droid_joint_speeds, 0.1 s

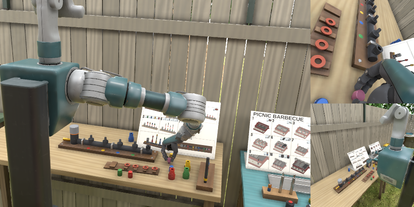R joints 61 67 -93 73 132 -50 -91, 489 -361 33, 0 0 -100, 34 94 0, 15, tips 16 30 125, 24 59 125, 7 61 126, -10 40 61, -21 40 55. Torso joints 821. Base. Camera -869 -568 745, 93 20 -30, 22 -97 5

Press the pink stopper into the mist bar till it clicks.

[0.40, 0.14, -0.30, 0.21, 0.02, -0.04, 0.15, 1.00, 0.000, 0.000, 0.000, 0.000, 0.000, 0.000, 0.000, 0.000, 0.000, 0.000, 0.005, -0.015, 0.000, 0.000, 0.000, -0.005, 0.000, 0.000, 0.00]
